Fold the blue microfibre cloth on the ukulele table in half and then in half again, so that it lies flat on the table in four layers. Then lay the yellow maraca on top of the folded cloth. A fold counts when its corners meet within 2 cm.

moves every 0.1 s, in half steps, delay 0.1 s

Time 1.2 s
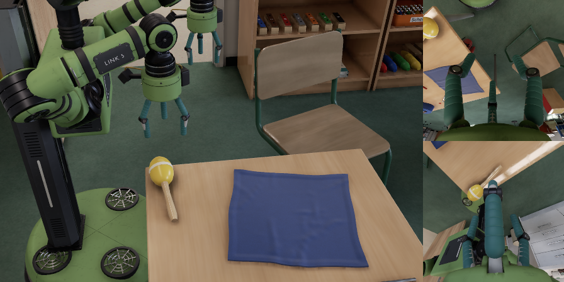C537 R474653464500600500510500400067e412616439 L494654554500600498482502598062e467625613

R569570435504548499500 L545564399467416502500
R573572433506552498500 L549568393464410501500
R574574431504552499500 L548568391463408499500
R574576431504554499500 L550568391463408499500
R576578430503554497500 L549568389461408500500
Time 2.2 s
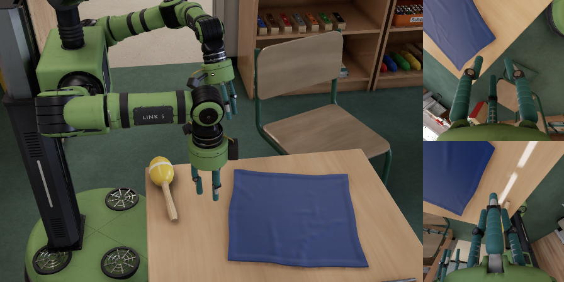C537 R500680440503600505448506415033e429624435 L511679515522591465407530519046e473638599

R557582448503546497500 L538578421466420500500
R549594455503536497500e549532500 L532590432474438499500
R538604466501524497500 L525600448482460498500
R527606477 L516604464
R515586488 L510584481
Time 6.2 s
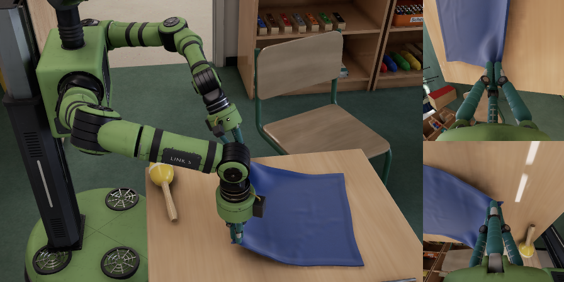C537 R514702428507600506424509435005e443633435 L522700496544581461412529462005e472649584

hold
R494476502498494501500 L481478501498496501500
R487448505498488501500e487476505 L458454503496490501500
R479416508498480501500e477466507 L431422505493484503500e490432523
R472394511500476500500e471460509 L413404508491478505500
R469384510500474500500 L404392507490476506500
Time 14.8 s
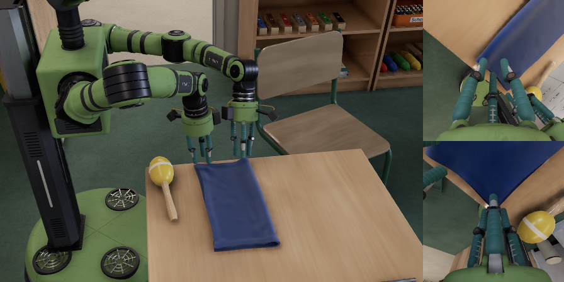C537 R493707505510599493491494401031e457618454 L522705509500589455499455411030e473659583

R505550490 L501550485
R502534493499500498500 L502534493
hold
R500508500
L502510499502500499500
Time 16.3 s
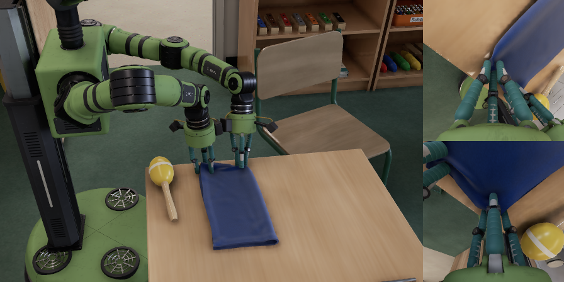C537 R495714503510599493491494401032e460622455 L521713506500590456499456410010e472663580

R502488499501502504490 L499492498502500499495
R502468499501502504490 L499468498502500499495
R502436499501502504493 L501436497
R502414499499502503493 L501410497500500496500
R500424500499502503495 L499420498
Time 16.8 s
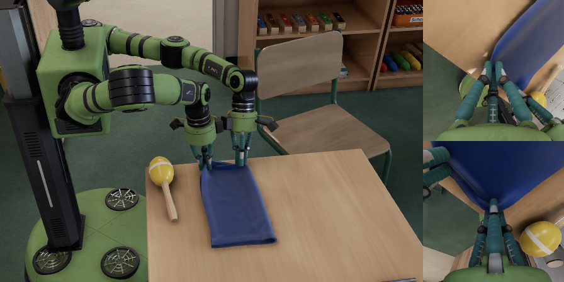C537 R495711503511599493491494401011e458620454 L521711506498590456500456410008e471661579

R500452500500502504495
R500480500500502504495
hold
hold
hold
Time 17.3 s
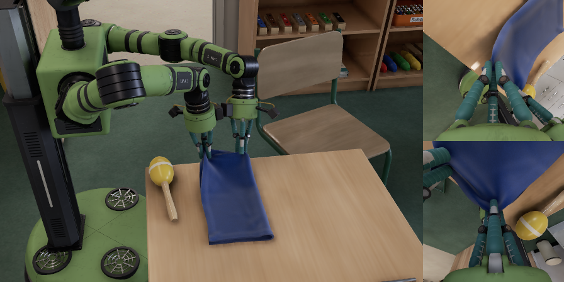C537 R495702503511599493491494401009e454617453 L521701506498590456500456410008e471656579

hold
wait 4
R497480520504502499500 L497480520502498495500
R495458543507502491500 L492458546505498496500
R491428572513502484500 L485432579507498495500
R487410589516502481500 L482416597509498496500
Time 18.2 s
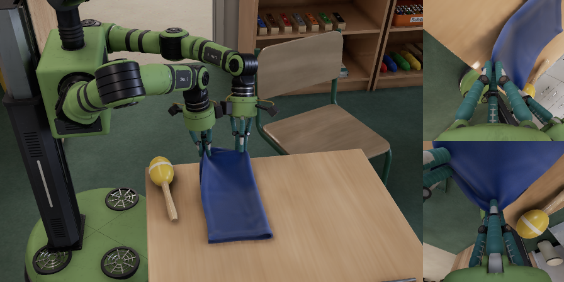C537 R495700505513599495491496401009e454616453 L520699508499590457500457410008e472655582

R484404587518502485500e480468516 L480410598510500498500
R486412576518502491500e492486507 L482416582513500501500
R490438551e502500499 L487438554
L493464531
hold
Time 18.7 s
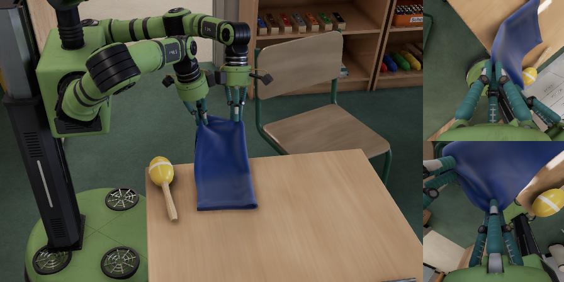C537 R493683520521598504489507401009e451611456 L517683524501593463499463407008e474646598

hold
hold
L500500500
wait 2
R501504485501504497500 L502506484499504498500
R503514463501508497500 L504514460497510497500
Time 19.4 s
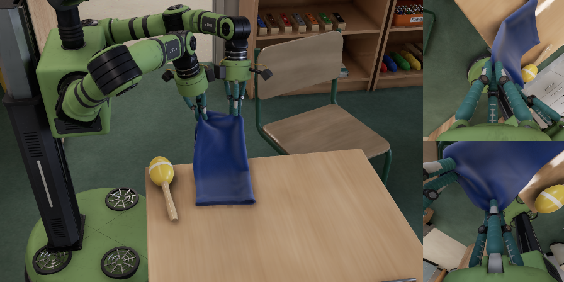C537 R493682521521598505489508401009e451611456 L517682526500593464500464407008e474645599

R503528435500514496500 L507530429492516497500
R503542409500518494500 L508544405489522494500
R504556400500518494500 L509560396484522493500
R504568400e467582420 L509570396479518491500
R504576411499508496500 L507576407473512491500
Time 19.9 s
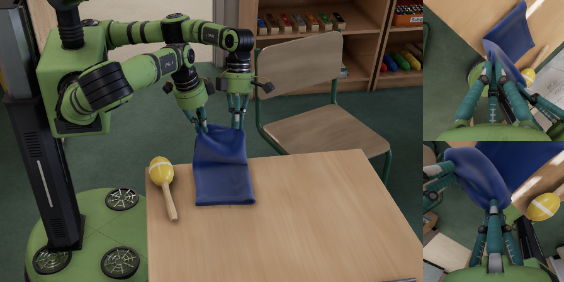C537 R493687510524597504482509402009e447617447 L518687514498591460490460409008e473648587

R502580422 L507580418471506492500
R503578435 L506578431472504494500
R500572444 L505572440474502495500
R501556457 L502556456481502495500
L502534471
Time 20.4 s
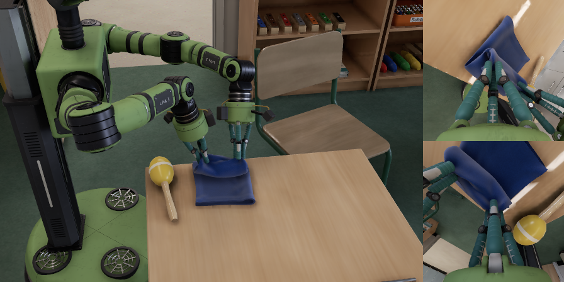C537 R494701495526597503479509403009e442633435 L519702498499584445483446418008e472660580

R499516487
L501504497497500499500
L500502500
hold
hold
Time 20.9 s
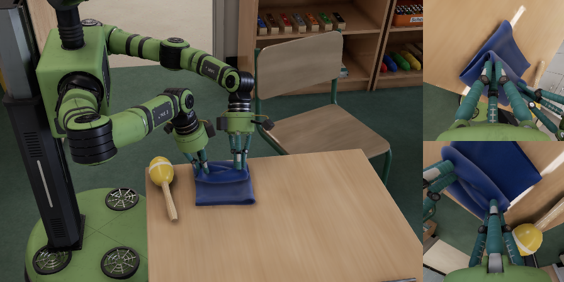C537 R494706491526597503479508403009e440637433 L519706495500581441482442421008e471663579

hold
R500500500500500500540 L500500500500500500538
R500500500500500500540
R500500500500500500540
R500500500500500500540
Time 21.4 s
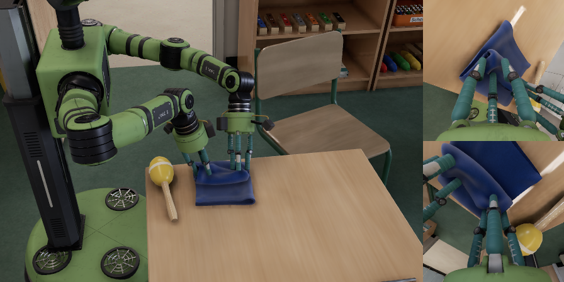C537 R494706491526597503479508403039e440637433 L519706495500581441483442421044e471663579

R500500500500500500533 L500500500
hold
hold
hold
R500496500 L501492504
R501484502 L508470516
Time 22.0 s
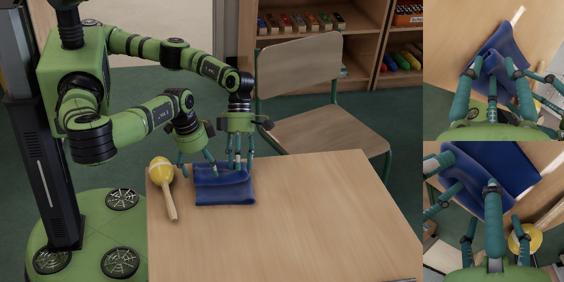C537 R494706491526597503479508403084e440637433 L519706495500581441483442421046e471663579

R504476500500506500500 L513448534501500497500
R510472503499516503500 L520428559505502496500
R514476503496528506500 L520420580509506495500
R520482503495540508500 L519420600512508493500
R524488506494548511500 L512422615515510490500
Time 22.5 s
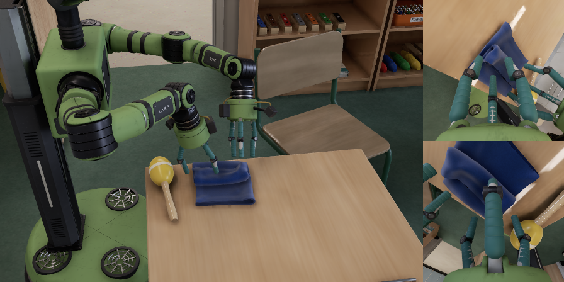C537 R495702491525597501473508404084e441634435 L522697501501582442481443420046e473659585

R528494506492554512500 L498426629519510488500
R529498508492558512500 L480432638522512485500
R529502508492560512500 L464438647525512486500
R529506508492560512500 L452444649527512486500
R528506506492558512500e554478563 L447446647527512486500
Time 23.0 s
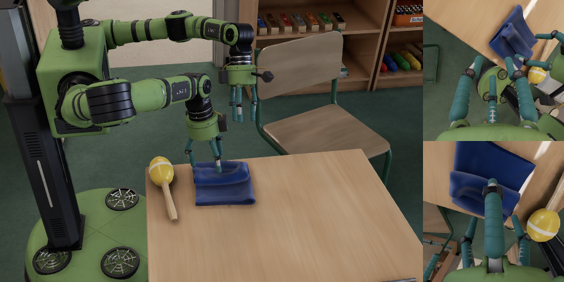C537 R500701492515598489441500419084e451622446 L521683525504588452471455415046e475649605

R528506506492554512500e551490555 L446450639525512486500
R524504506493548509500e545506539 L452458621521512488500
R519504504494538507500e537514524 L464468595516508492500
L477480558511506496500
R504502500499512503500 L488490530
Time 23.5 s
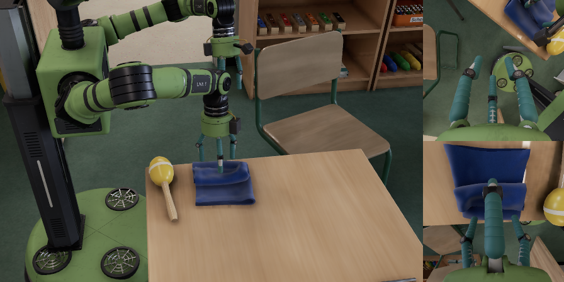C537 R505702494503598480418491444084e460620456 L512674550510593465461471412046e471642627

hold
hold
R501500502
hold
R501508504
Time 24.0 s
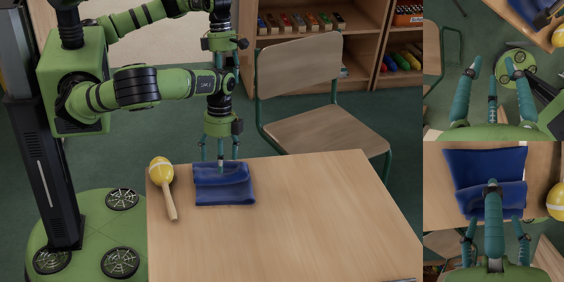C537 R505702494500598480415490449084e462621456 L511673554510594467460474412046e470641629

R499528509500498500500
R499544513
R497548510
R499540496
R499526475
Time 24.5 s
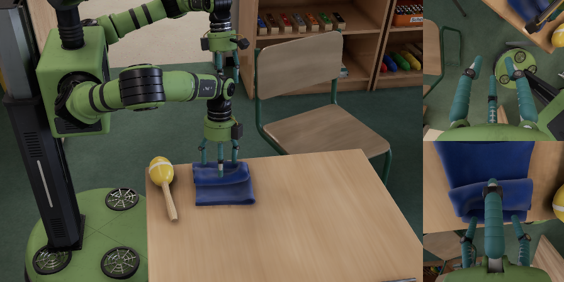C537 R505708495501598479415490448084e464622458 L511673554510594467460474412046e470641629

R502516454
R503508435
R505502423
R504500415
R504500411
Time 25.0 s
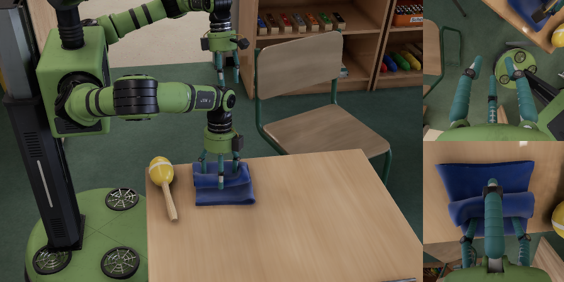C537 R505710486501598480415490448084e461625452 L511673554510594467460474412046e470641629

R503502409
R503502409e457534448
R504502411
R504500415497500499500
R502496422
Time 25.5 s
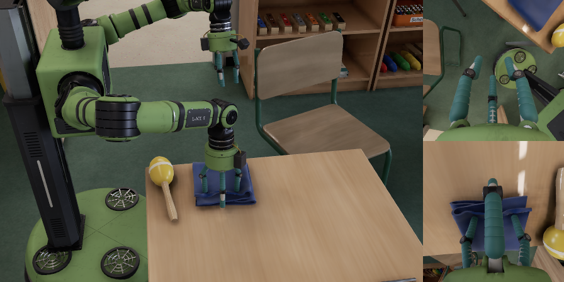C537 R506710469501598480415490448084e453631442 L511673554510594467460474412046e470641629

R501482435
R497454452
R495424470
R494400485
R496402495
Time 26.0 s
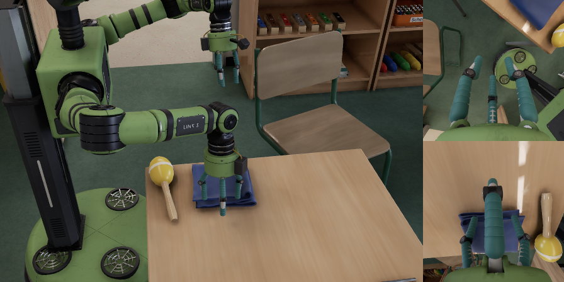C537 R506703458501598479415490448084e446634437 L511673554510594467460474412046e470641629

R498430501
hold
hold
hold
hold
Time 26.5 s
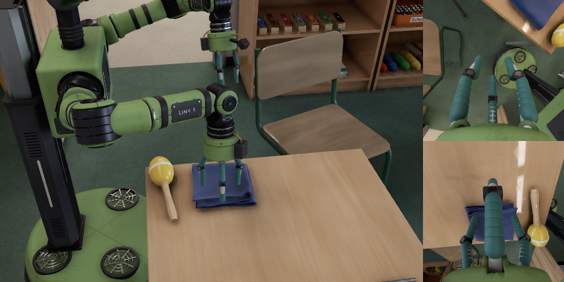C537 R505693458501598479415490448084e443630437 L511673554510594467460474412046e470641629

hold
R485506510510492498460
R469514519519484495460
R452522527529478491460
R446524532532476488466 L499500498
R445526534534474487500
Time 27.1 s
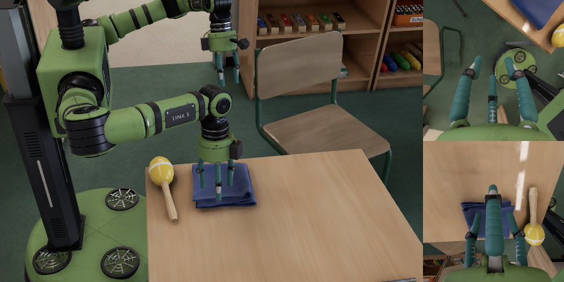C537 R502694460504599486418495443051e439635433 L511673554510594467460474412046e470641629

R446526538534472489500
R450530536532472490500e466702483
R455534532531474490500e474680504
R466550522e472634511
R476562511e469586510
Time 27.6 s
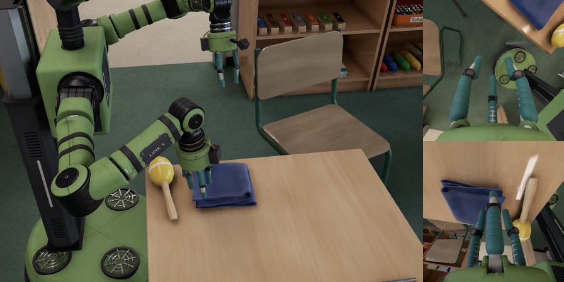C537 R492699467513599510430516430040e430669426 L511673554510594467460474412046e470641629

R487564505e472544504
R494554502e477522500
R498534501e485508499
R498518501e491504499
Re496500500
